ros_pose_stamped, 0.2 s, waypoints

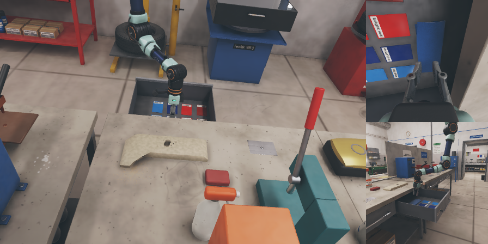R 345 -165 118, 8 -15 -99, 45 -88 17, 26. Base. Camera 780 -1097 1001, -28 69 -66, 88 46 11
pose: {position: {x: 0.3449, y: -0.1651, z: 0.1183}, orientation: {x: 0.969, y: 0.231, z: 0.020, w: 0.083}}
gripper: {position: 0.0261}
base: {forward: 0.0000, left: 0.0000, turn_left: 0.000}

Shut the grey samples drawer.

pose: {position: {x: 0.3388, y: -0.1520, z: 0.1293}, orientation: {x: 0.969, y: 0.231, z: 0.020, w: 0.089}}
gripper: {position: 0.0661}
base: {forward: 0.0001, left: -0.0002, turn_left: 0.000}
